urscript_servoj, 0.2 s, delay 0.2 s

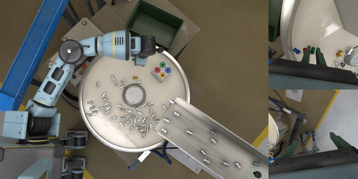R joints 162 38 -77 102 -51 115 -103, 395 -176 283, 0 0 -100, 0 -100 0, 110. L joints 152 66 -121 66 101 -100 -5, 501 594 21, -20 1 -98, -4 -100 0, 19. Torso joints 260. Base. Camera 498 290 1042, 0 14 -99, 100 5 0
servoj([2.8330, 0.6619, -1.3431, 1.7829, -0.8885, 2.0112, -1.8011]) # right
rq_move(0) # right
servoj([2.6588, 1.1575, -2.1057, 1.1570, 1.7563, -1.7405, -0.0939]) # left
rq_move(211) # left
set_torso([0.260])
set_base([0.000, 0.000, 0.0000])

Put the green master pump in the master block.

servoj([2.6499, 1.1587, -2.1041, 1.1573, 1.7565, -1.7330, -0.0937]) # left
rq_move(255) # left
set_base([0.000, 0.000, 0.0001])
